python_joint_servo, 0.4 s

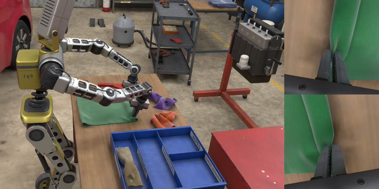R joints 64 2 -63 39 69 -92 -57, 521 -43 23, -24 15 -96, 97 0 -24, 5. L joints 81 21 -111 52 112 -75 -62, 516 162 21, -24 -12 -96, -97 0 24, 6. Torso joints 433. Base. Camera 96 -1705 1130, 24 84 -49, 97 -23 7
right.servo_j([1.113, 0.033, -1.101, 0.677, 1.206, -1.597, -0.996])
right.gripper.move(0.005)
left.servo_j([1.419, 0.358, -1.938, 0.914, 1.960, -1.304, -1.084])
left.gripper.move(0.006)
torso.move(0.433)
base.move(0.000, 0.000, 0.000)

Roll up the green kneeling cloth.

right.servo_j([1.054, 0.160, -1.120, 0.995, 1.132, -1.543, -0.846])
right.gripper.move(0.006)
left.servo_j([1.476, 0.474, -1.963, 1.172, 1.844, -1.135, -0.945])
left.gripper.move(0.007)
